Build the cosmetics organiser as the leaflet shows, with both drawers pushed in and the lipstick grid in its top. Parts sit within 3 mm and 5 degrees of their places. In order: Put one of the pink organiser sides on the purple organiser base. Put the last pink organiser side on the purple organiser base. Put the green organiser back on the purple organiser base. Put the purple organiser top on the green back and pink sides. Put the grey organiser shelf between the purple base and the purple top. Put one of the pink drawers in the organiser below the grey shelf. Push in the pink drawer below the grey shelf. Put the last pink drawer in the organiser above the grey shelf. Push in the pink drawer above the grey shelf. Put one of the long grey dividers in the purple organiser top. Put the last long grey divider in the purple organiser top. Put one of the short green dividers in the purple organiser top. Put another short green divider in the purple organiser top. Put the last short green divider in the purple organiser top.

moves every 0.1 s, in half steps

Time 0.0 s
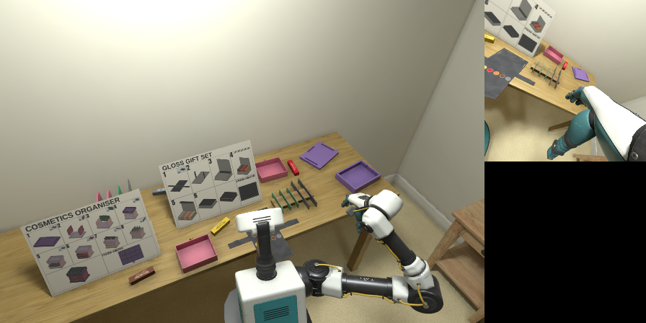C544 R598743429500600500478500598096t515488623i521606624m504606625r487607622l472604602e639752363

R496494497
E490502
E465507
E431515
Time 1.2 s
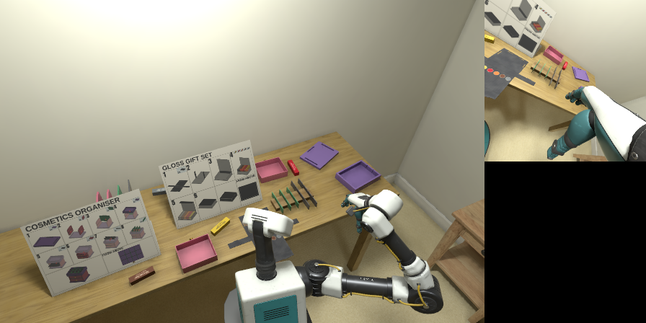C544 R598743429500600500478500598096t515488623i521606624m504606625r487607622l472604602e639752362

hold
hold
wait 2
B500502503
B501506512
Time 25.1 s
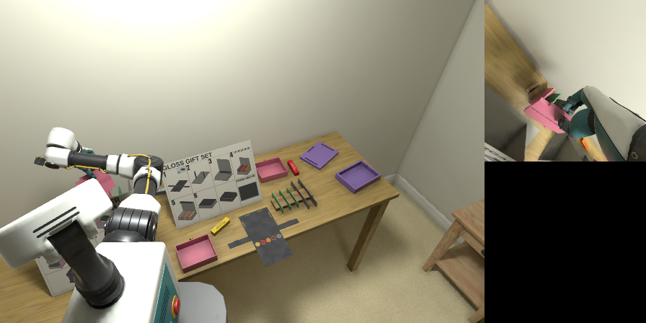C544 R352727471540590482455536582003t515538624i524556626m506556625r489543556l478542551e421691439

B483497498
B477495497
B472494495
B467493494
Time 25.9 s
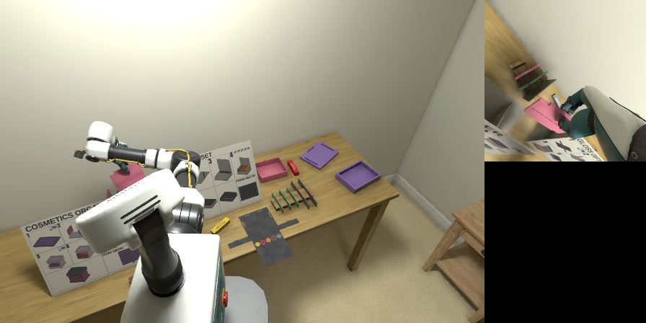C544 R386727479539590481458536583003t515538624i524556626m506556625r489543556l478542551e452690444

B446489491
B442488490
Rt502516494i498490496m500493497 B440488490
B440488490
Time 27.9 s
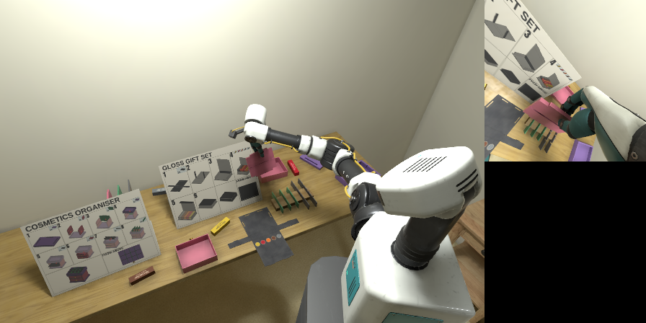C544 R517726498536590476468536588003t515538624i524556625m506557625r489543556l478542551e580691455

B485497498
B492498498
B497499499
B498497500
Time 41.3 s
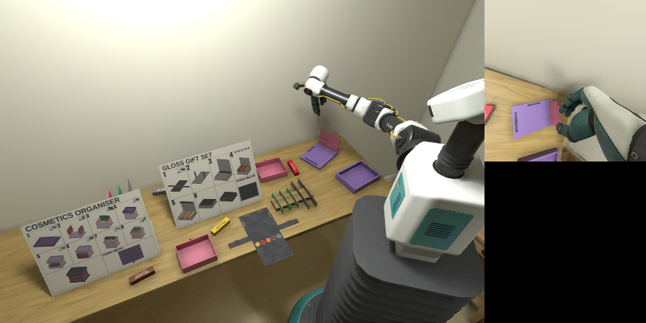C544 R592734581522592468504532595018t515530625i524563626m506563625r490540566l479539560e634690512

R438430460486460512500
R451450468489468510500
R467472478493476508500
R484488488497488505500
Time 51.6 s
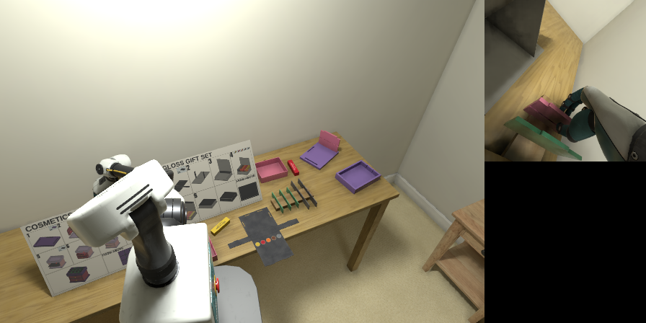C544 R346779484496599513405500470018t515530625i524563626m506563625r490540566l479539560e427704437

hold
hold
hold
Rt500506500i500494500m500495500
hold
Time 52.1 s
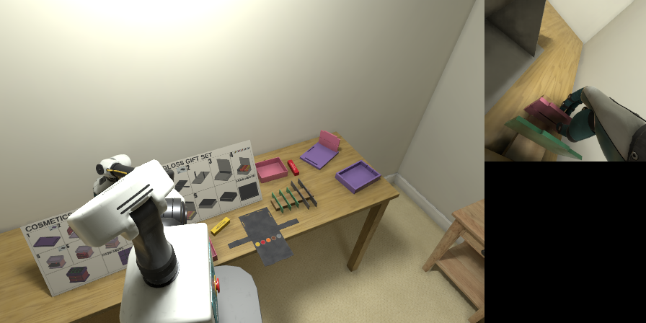C544 R346779484496599513405500470016t515531625i524562626m506562625r490540566l479539560e428704438

Rt500506500i500494500m500495500
Rt500506500i500494500m500495500
Rt500506500i500494500m500495500
Rt500501499i499499499m500497500
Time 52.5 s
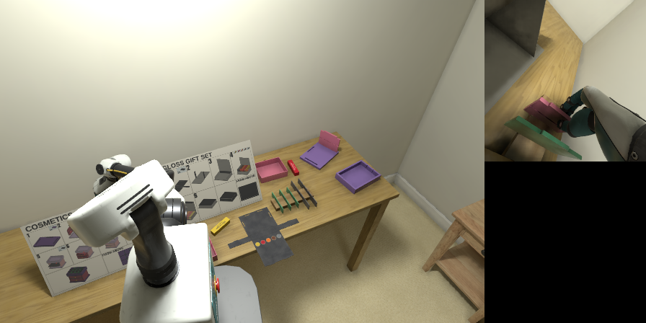C544 R346778484496599513405500470005t515536626i525556627m506556626r490540566l479539560e428703438

Rt501509497i498496498m500498499
Rt501516494i498493497m500496497r500500497l501500498
Rt502521493i498490497m499493496
Rt502519493i498490496r500500497l501500497
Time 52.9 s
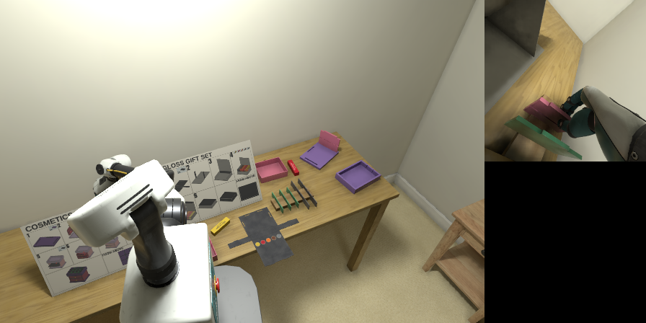C544 R346779485496599513405500470003t515538625i524556626m507556625r490540564l479539558e428704438

Rm499492496r500500497
R502492496r500500497l501500497
R502486496r500500497
R502466496
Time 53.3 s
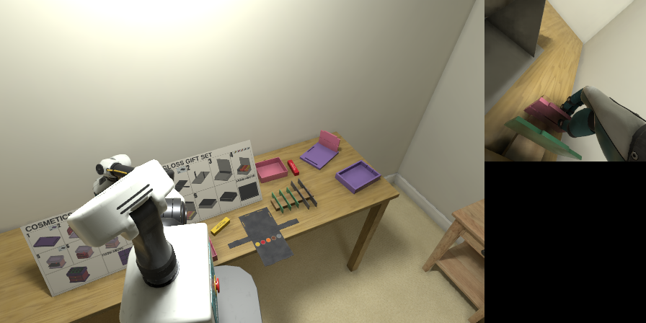C544 R346778484496599513405500470003t515538625i524556626m506556625r490540560l480539555e428703438

R502446496501502502500r500501497l500500498
R502438496
R504446495500500500500
R502466496r499501499l500501499
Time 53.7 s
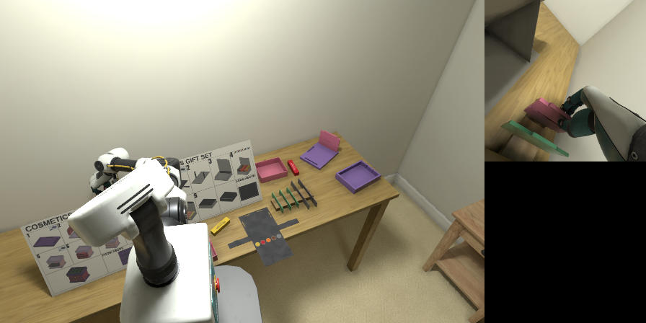C544 R346769484495599514404500471003t515538625i524556626m506556625r491540558l479539553e434696443

R502484496
hold
Rr500501499l500501499
hold
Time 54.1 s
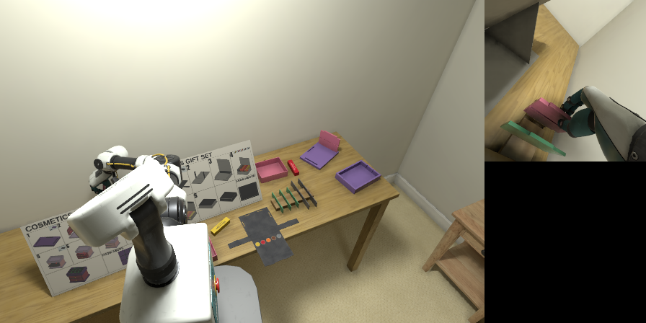C544 R346767484496599513404500470003t515538625i524556626m506556625r490542557l478541552e435695444

R498484494500498500500
R491464492502494499500t502518493r500502499l500501499
R479436489500488497500
R471412485502482496500
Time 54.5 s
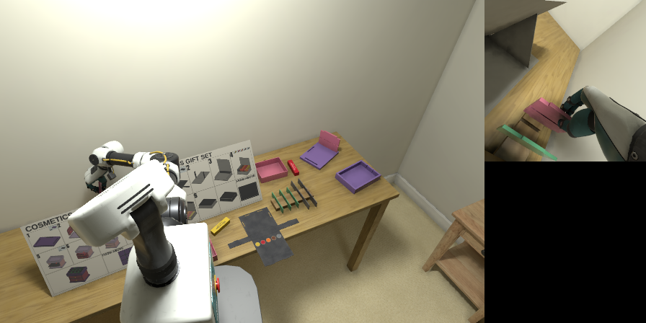C544 R343759483496599513406501465003t515538625i524556626m506556625r490543556l478542551e433693445

R466394483502478496500
R467388480501478494500
R472386481501478494500
R478384479499476496500
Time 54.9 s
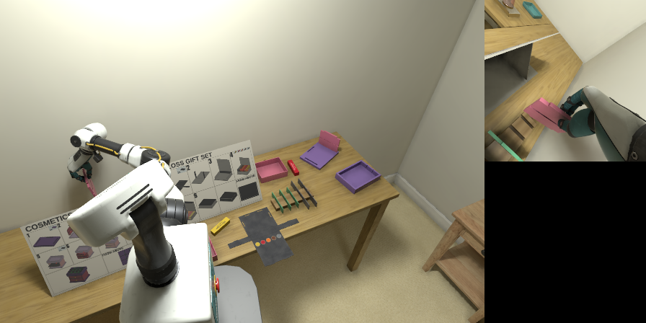C544 R336736480497599514413505450003t515538625i524556626m506556625r490543556l478542551e425689444

R489384476500476497500
R498386468500474497500
R507390464500472497500
R514398459498470497500
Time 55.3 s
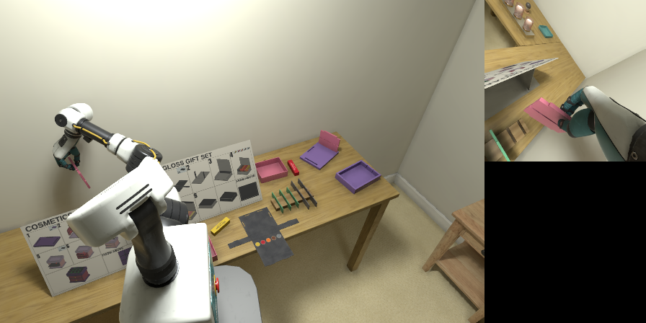C544 R335714474496599513425506435003t515538625i524556626m506556625r490543556l478542551e418683443

R514420459496470498500
R513446462496474501500
R508474471496482501500
R506490485
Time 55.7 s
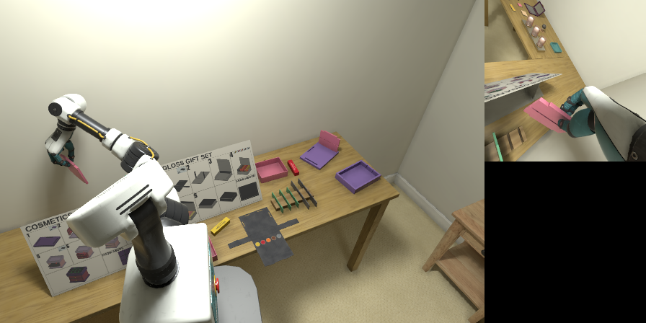C544 R337705468494599510436504423003t515538625i524556626m506556625r490543556l478542551e416680442

R502496493500498500500
hold
R505496496500500500500
hold
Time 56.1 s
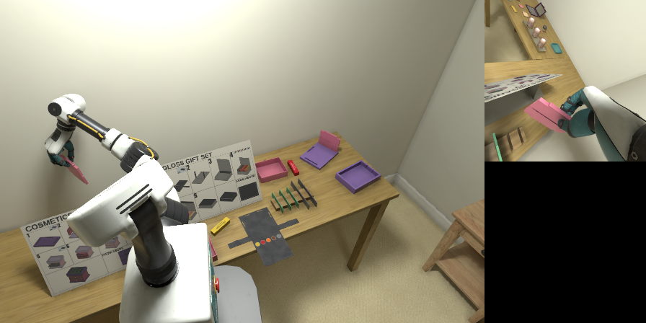C544 R337705468494599510437504423003t515538625i524556626m506556625r490543556l478542551e415681442

hold
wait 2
B498500499
B492500497
B482500494
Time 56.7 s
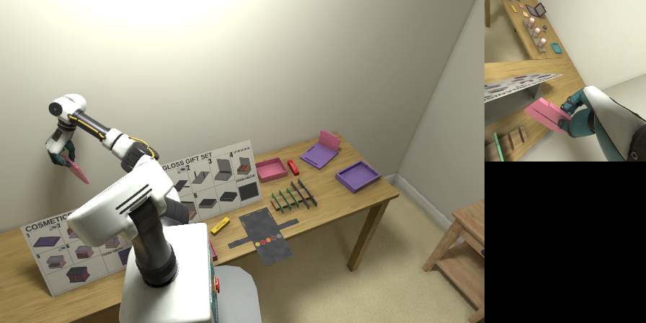C544 R338705468495599510436505423003t515538625i524556626m506556625r490543556l478542551e417681443

B471500490
B462500486
B453500483
B446499481
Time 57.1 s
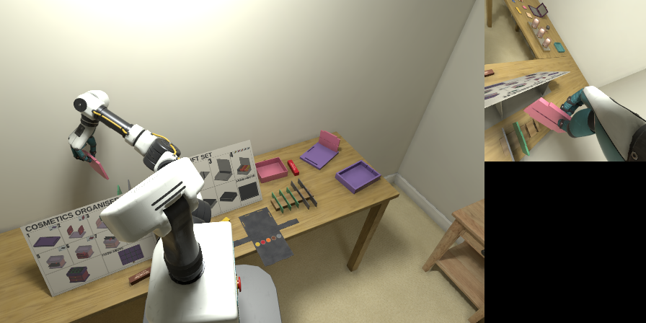C544 R359705475495599510433505426003t515538625i524556626m506556625r490543556l478542551e438680446

B441499480
B436500478
B433501476
B431501475
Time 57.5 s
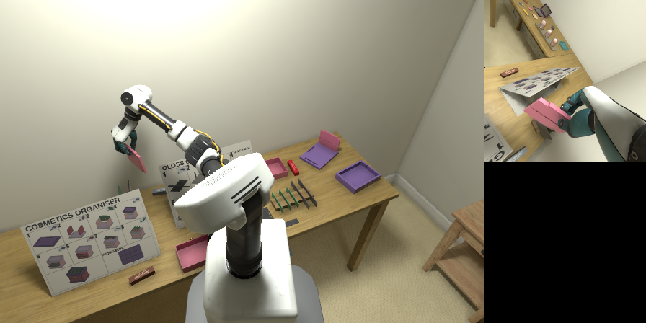C544 R396705484496599510429504430003t515538625i524556626m506556625r490543556l478542551e472680450

B430500475
B431500476
B434500477
B439500478
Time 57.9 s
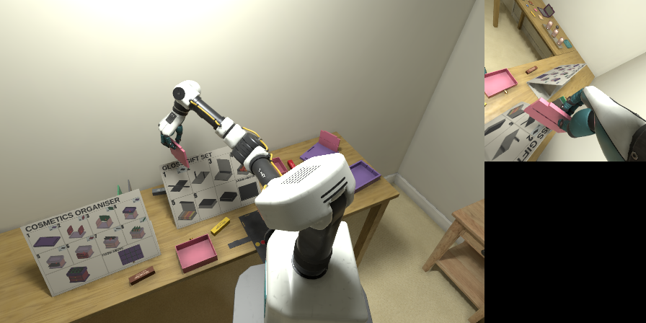C544 R433705490496599511424504435003t515538625i524556626m506556625r490543556l478542551e509681451

B444500479
R497498495 B451501482
B458500485
B468500489
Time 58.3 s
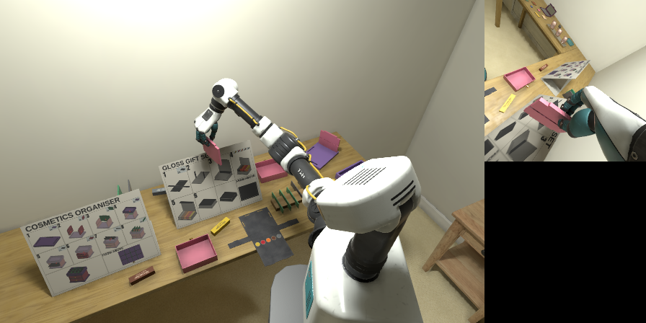C544 R468705494497599511420504440003t515538625i524556626m506556625r490543556l478542551e538681451

B477500492
B486500495
hold
B499498499
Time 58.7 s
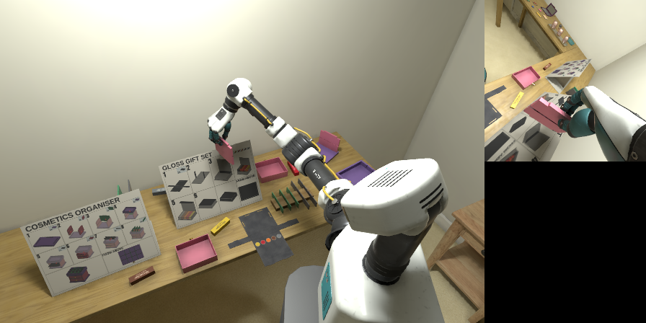C544 R478705494497599511419504441003t515538625i524556626m506556625r490543556l478542551e546681450

B498495499
B495491497
B493488495
B491486494
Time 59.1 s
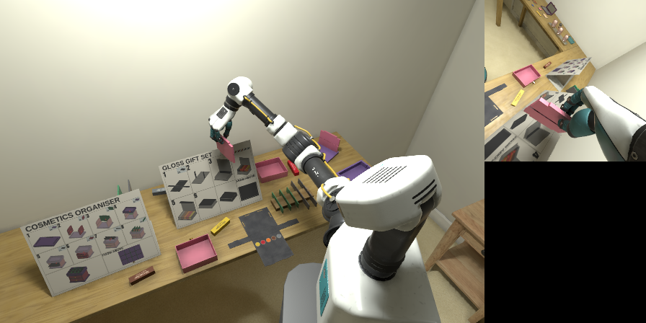C544 R480705498497599511419504442003t515538625i524556626m506556625r490543556l478542551e550681453

B489483493
B487480492
B486478491
B485476490
